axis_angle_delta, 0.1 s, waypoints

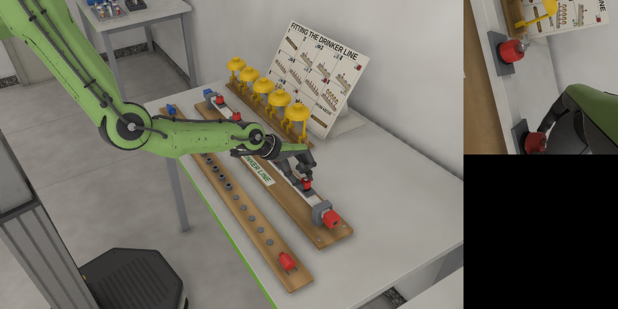R 513 -473 100, 11 -58 -81, 98 18 0, 13, tips 15 27 125, 15 68 126, 6 43 74, -10 40 66. Base. Camera -48 -939 786, 45 63 -63, 78 -62 -7

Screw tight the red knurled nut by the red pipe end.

position: 0.0 0.0 0.0; rotation: 0.60 0.06 -0.80 6.3; gripper: 0.0; thumb: 0.1 1.4 -0.4; index: 0.2 -1.4 -0.4; middle: 0.0 0.0 -0.3; ring: 0.0 0.0 -0.3
base: 0.0 0.0 0.0
